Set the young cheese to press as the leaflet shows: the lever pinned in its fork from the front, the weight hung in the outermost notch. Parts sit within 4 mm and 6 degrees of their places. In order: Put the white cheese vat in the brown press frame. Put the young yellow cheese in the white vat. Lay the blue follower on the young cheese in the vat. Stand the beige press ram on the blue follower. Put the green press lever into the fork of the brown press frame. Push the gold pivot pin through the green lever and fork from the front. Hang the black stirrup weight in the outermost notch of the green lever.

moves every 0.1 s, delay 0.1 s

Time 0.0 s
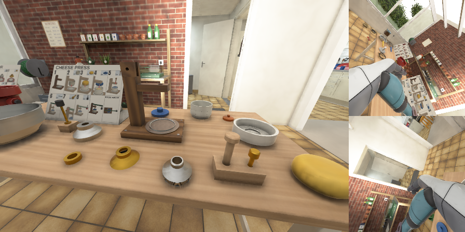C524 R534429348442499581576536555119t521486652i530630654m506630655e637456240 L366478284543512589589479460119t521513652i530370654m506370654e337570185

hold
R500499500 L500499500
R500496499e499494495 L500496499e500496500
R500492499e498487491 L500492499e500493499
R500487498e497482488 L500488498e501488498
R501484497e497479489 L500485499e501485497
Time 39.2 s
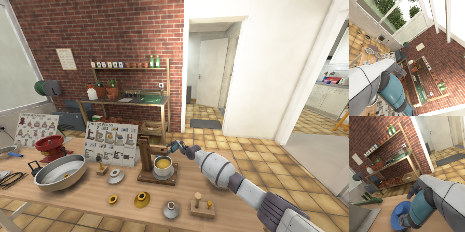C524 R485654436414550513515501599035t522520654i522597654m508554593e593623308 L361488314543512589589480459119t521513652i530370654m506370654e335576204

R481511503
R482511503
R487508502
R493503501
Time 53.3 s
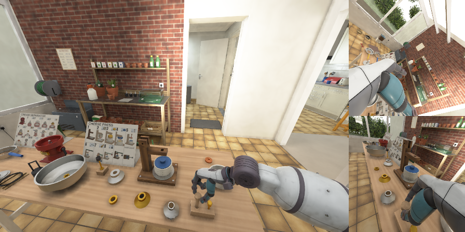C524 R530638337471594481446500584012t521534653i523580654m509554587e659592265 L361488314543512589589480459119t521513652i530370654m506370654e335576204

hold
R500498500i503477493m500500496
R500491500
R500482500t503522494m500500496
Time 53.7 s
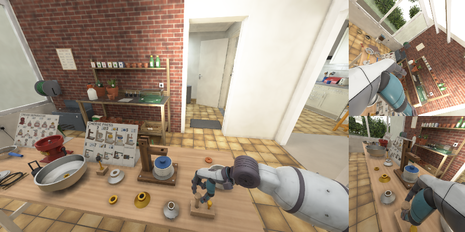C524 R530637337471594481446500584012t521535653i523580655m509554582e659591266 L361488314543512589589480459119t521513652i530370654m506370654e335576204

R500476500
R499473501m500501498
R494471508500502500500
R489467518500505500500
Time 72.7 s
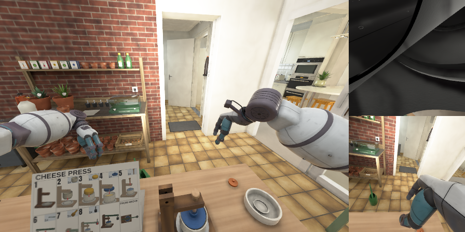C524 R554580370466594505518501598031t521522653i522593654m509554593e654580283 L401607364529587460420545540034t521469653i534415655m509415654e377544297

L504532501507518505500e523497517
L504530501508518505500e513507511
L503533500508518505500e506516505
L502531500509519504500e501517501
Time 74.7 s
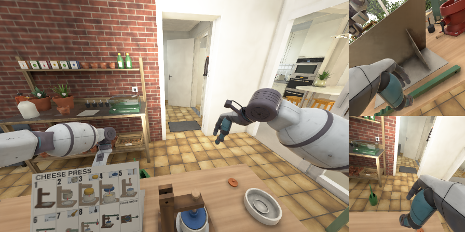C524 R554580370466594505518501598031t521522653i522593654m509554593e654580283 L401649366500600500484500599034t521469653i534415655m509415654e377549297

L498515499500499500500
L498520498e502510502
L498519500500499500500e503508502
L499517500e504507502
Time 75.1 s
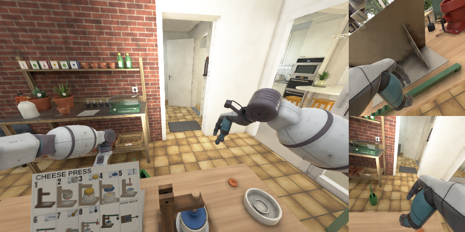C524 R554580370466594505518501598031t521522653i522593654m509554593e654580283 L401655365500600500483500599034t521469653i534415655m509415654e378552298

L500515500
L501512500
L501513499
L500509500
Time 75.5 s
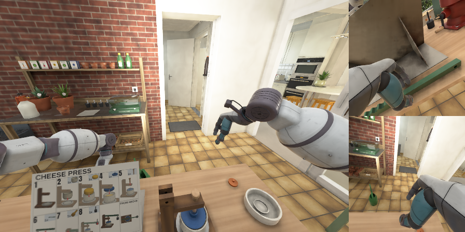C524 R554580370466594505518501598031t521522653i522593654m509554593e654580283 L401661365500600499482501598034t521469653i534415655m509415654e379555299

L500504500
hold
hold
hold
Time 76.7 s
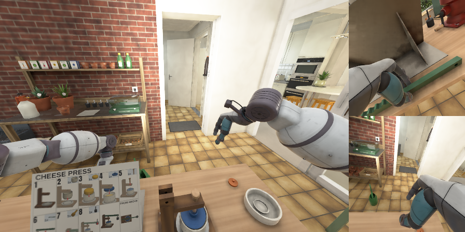C524 R554580370466594505518501598031t521522653i522593654m509554593e654580283 L401662365500600500482500598014t521460654i534426655m509425655e380556299

Lt500499500m500506500
Lt501493498i499505498m500503498
Lt501486495i499510497m500506496
Lt502477492i498512496m499509495
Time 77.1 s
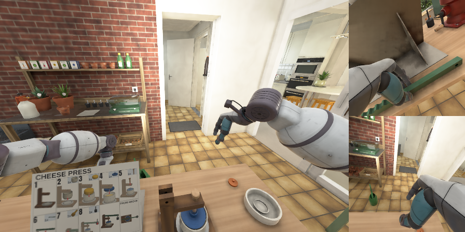C524 R554580370466594505518501598031t521522653i522593654m509554593e654580283 L401662365500600500482500598012t521459654i534427655m509427655e380556299

hold
Li498512496m499510495
hold
hold
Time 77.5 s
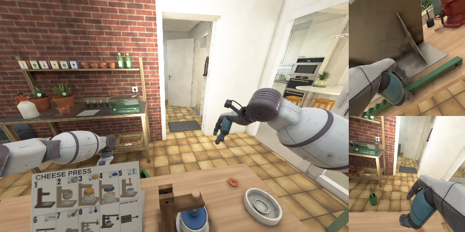C524 R554580370466594505518501598031t521522653i522593654m509554593e654580283 L401663365500600500482500598010t521458653i534428655m509427654e380556299

L500490500
L501480500
L504468501e495479497
L508463502500499500500e497477498
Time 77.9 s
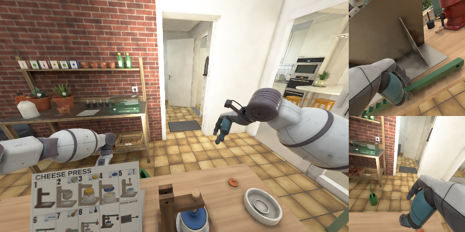C524 R554580370466594505518501598031t521522653i522593654m509554593e654580283 L401656365500600500482500598010t521458653i534428655m509427654e378552297

L515454504e499474500
L521451505e501475500
L524449506499499500500e504475502
L525448505499498499500e504475501
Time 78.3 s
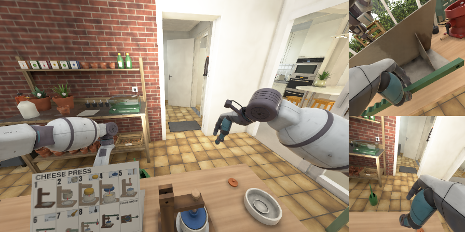C524 R554580370466594505518501598031t521522653i522593654m509554593e654580283 L409637367500600500481500598010t521458653i534428655m509427654e378541297

L526449504e505475501
L526448503e507475503
L528450500499499500500e508476503
L530451497e506476500
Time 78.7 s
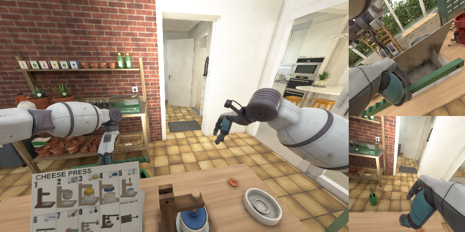C524 R554580370466594505518501598031t521522653i522593654m509554593e654580283 L419616368500600500479501598010t521458653i534428655m509427654e380531298

L531453491e503475497
L531455486499501499500e502476496
L532457480e499477494
L533461475499501499500t503478492e500478494
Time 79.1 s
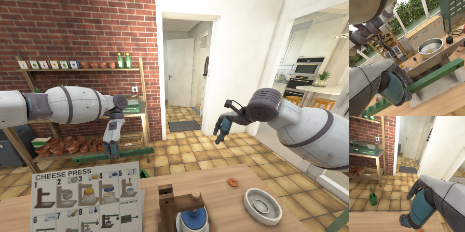C524 R554580370466594505518501598031t521522653i522593654m509554593e654580283 L432598363500600499480501598010t521458653i534428655m509427654e381521296

L532463472499501499500e497477490
L531467471499502499500e499479492
L526473475e499485494
L519482481e499490495
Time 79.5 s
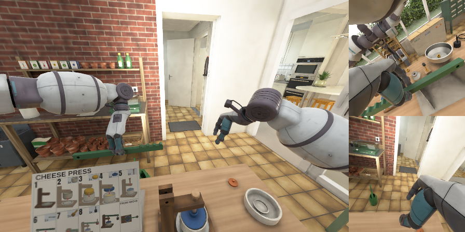C524 R554580370466594505518501598031t521522653i522593654m509554593e654580283 L444585352500600499482501598010t521458653i534428655m509427654e380513293

L509490490
hold
hold
hold
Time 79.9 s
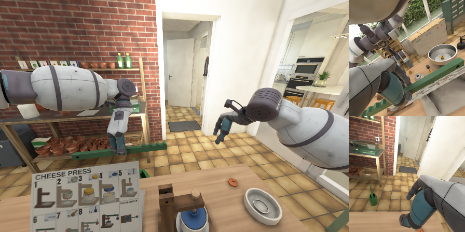C524 R554579370466594505518501598031t521522653i522593654m509554593e654580283 L447582349501600498482502598010t521458653i534428655m509427654e380511292

hold
B499499500
B495496500
B490491499
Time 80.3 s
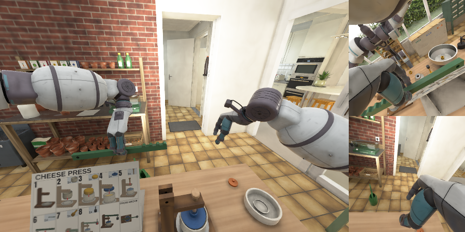C524 R554579370466594505518501598031t521522653i522593654m509554593e655580283 L447582349501600498482502598010t521458653i534428655m509427654e380511291

B485485499
B480480499
B475476499
B471472498
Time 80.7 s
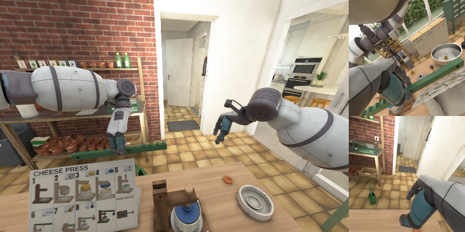C524 R554579370466594505518501598031t521522653i522593654m509554593e654580283 L447582349501600498482502598010t521458653i534428655m509427654e380511291

L501499499 B467469498
B464466498
B461464498
B459461497
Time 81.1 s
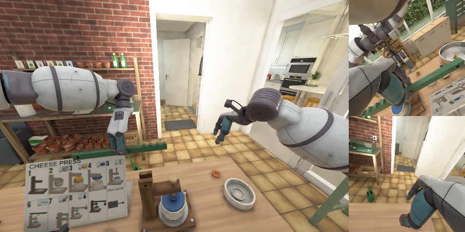C524 R554579370466594505518501598031t521522653i522593654m509554593e655580283 L447582349501600498482502598010t521458653i534428655m509427654e380511291

B458460497
B458459498
Lt504478493m499509496 B458460498
B459461498
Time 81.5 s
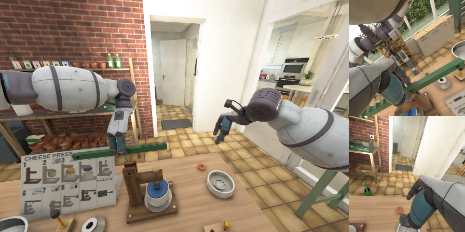C524 R554579370466594505518501598031t521522653i522593654m509554593e654580283 L447582349501600498482502598010t521458653i534428655m509427654e380511292

B460463497
B462464498
B465467498
B469470498
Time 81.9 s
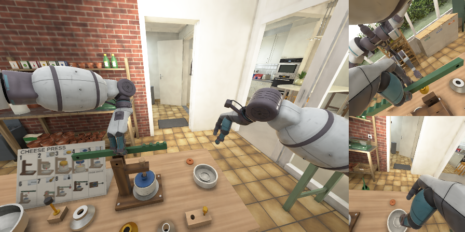C524 R554579370466594505518501598031t521522653i522593654m509554593e654580283 L447582349501600498482502598010t521458653i534428655m509427654e380511292

B473474498
B477478499
B482483499
B487488499
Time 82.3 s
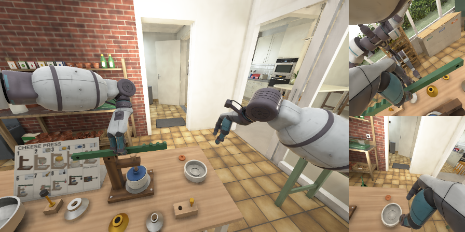C524 R554579370466594505518501598031t521522653i522593654m509554593e654580283 L447582349501600498482502598010t521458653i534428655m509427654e380511292

B492493499
hold
hold
hold
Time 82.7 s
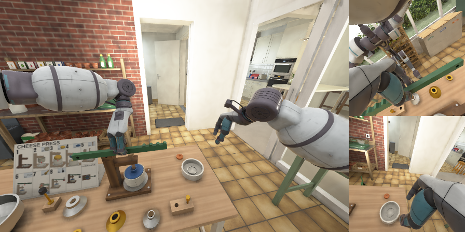C524 R554579370466594505518501598031t521522653i522593654m509554593e654580283 L447582349501600498482502598010t521458653i534428655m509427654e380511292

hold
hold
hold
L499491510500504500500
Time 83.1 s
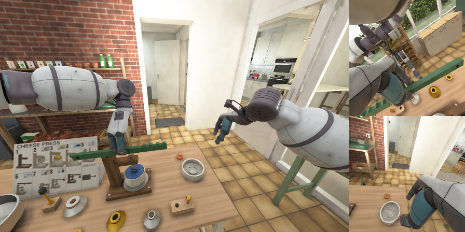C524 R554579370466594505518501598031t521522653i522593654m509554593e654580283 L447582349501600498482502598010t521458653i534428655m509427654e380511292

L498483523499508500500
L498474537499511500500e531493520
L500472544499512500500e540491524
L505474548499509500500e554479525
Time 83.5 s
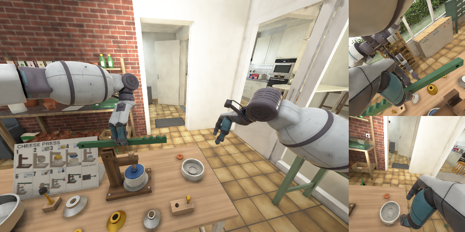C524 R554579370466594505518501598031t521522653i522593654m509554593e654580283 L446573361502600497495504600010t522458653i534428655m509427654e391509298

L511483547499505501500e568470524
L519501536499496501500
L527523521500488501500
L524541508500486501500
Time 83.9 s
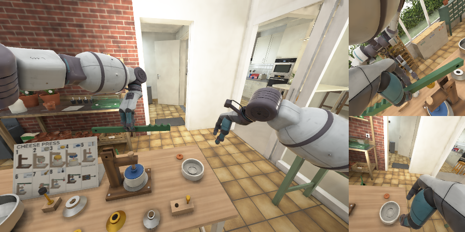C524 R553580370466594505518501598031t521522653i522593654m509554593e653580283 L452573376502600494492506599010t522458653i534428655m509427654e409506308

L516543503500489500500
L508537500501493500500e492525506
L504530499e491522504
L502517499
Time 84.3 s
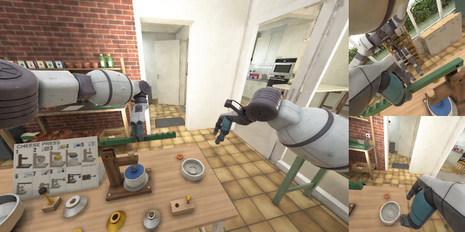C524 R554579370466594505518501598031t521522653i522593654m509554593e655580283 L458588376501600494481506598010t522458653i534428655m509427654e409516310

L501507499500500499500
hold
hold
hold
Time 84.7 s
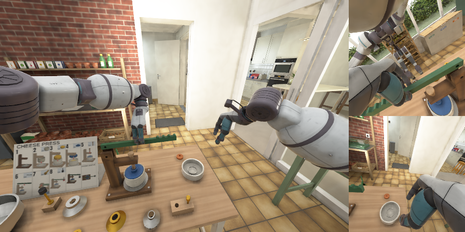C524 R554579370466594505518501598031t521522653i522593654m509554593e654580283 L458590376502600494481506598010t522458653i534428655m509427654e408517310

hold
L502506500501499502500
L503511500502498503500
L503514499502498503500
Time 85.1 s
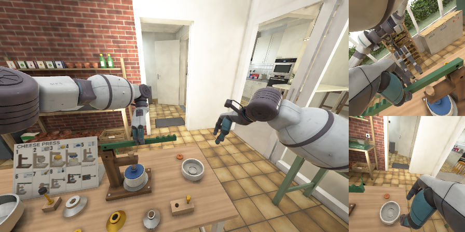C524 R554579370466594505518501598031t521522653i522593654m509554593e654580283 L458592376500600496480504598010t522458653i534428655m509427654e408518311

L501512499
L500512500e501504502
L499512500e502504503
L500511500e502504503
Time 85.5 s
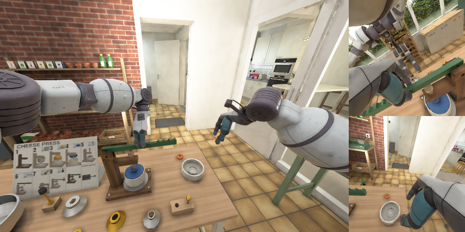C524 R554579370466594505518501598031t521522653i522593654m509554593e654580283 L459597376499600496479503598010t522458653i534428655m509427654e408519311

L500511500e500506502
L500511500e499506501
L500510500e500504501
hold
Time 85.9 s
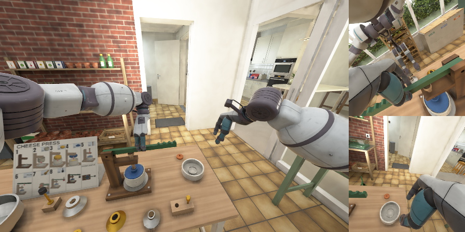C524 R554579370466594505518501598031t521522653i522593654m509554593e654580283 L458602376499600496479503598010t522458653i534428655m509427654e408522312

L500502500
hold
hold
hold
